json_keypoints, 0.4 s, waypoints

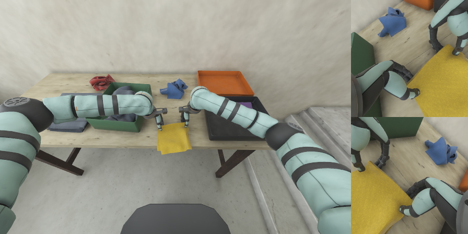R 536 -47 820, -40 10 -91, 90 24 -37, 27, tips 12 19 104, 18 59 105, 4 59 105. L 518 74 821, -36 -24 -90, -93 -1 37, 28, tips 12 -19 104, 18 -59 105, 3 -60 105. Base. Head 0 40. Camera 169 0 1319, 64 0 -77, 0 -100 0
{"right": {"points": [583.7, -59.5, 929.1, 514.4, -52.8, 828.5, 557.0, -41.6, 811.1], "thumb": [12.5, 19.3, 104.1], "index": [17.6, 59.3, 104.9], "middle": [3.7, 59.2, 104.8]}, "left": {"points": [560.3, 102.7, 929.2, 495.3, 73.8, 829.7, 539.7, 74.3, 812.0], "thumb": [12.4, -19.2, 104.4], "index": [17.6, -59.4, 105.4], "middle": [3.3, -59.8, 105.0]}, "base": [0.0, 0.0, 0.000], "head": [0.000, 0.699]}

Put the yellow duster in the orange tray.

{"right": {"points": [581.8, -59.1, 928.1, 520.5, -50.4, 824.2, 547.1, -43.6, 813.3], "thumb": [13.5, 31.8, 102.3], "index": [17.6, 51.0, 104.1], "middle": [3.6, 52.5, 104.0]}, "left": {"points": [559.2, 103.0, 926.2, 500.4, 74.1, 824.2, 532.4, 74.5, 811.5], "thumb": [12.5, -26.8, 104.5], "index": [17.7, -50.7, 105.6], "middle": [3.3, -51.7, 105.2]}}
